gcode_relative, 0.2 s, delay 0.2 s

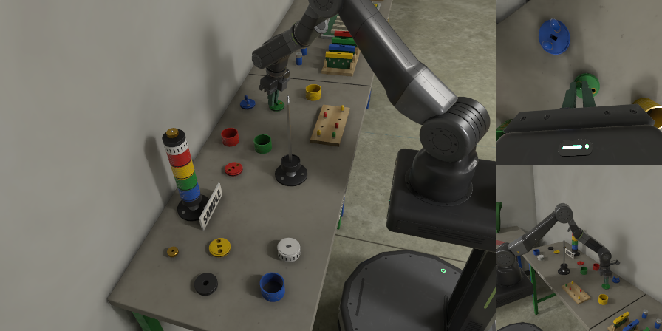R 622 -328 34, 16 -6 -99, -38 -93 -1, 11. Base. Camera 200 856 911, 31 -66 -69, -94 -34 -10

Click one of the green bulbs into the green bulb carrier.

G91 G1 X0.0 Y0.0 Z1.0 A0.0 B0.0 C0.0 S0.0
